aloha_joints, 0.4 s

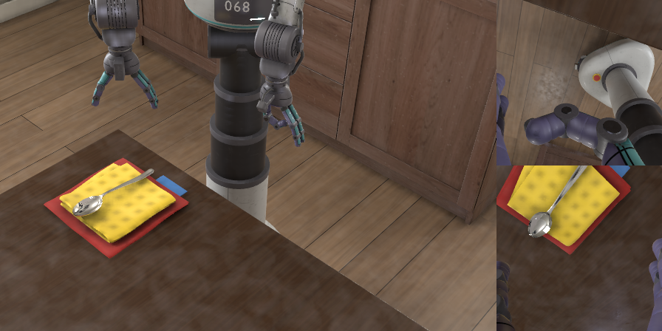R joints 153 9 3 108 -14 -46 -83, 326 -202 1006, 0 0 -100, -2 100 0, 83, tips 0 -50 96, 8 49 97, -8 49 97. L joints 144 -15 20 105 -5 -32 89, 326 52 945, 8 1 -100, -50 -87 -5, 20, tips 0 -18 69, 8 -49 97, -8 -49 97. Torso joints 330. Camera 1342 -39 1713, -77 4 -64, 2 100 3
[2.505, -0.267, 0.341, 1.836, -0.080, -0.558, 1.546, 0.24, 0.000, -0.018, 0.069, 0.008, -0.049, 0.097, -0.008, -0.049, 0.097, 2.677, 0.162, 0.057, 1.885, -0.237, -0.810, -1.445, 1.00, 0.000, -0.050, 0.096, 0.008, 0.049, 0.097, -0.008, 0.049, 0.097, 0.330]

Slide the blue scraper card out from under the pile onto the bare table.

[2.450, -0.374, 0.517, 1.930, -0.432, -0.342, 1.524, 0.27, 0.000, -0.016, 0.065, 0.008, -0.049, 0.097, -0.008, -0.049, 0.097, 2.676, 0.162, 0.057, 1.886, -0.237, -0.807, -1.445, 1.00, 0.000, -0.050, 0.096, 0.008, 0.049, 0.097, -0.008, 0.049, 0.097, 0.331]
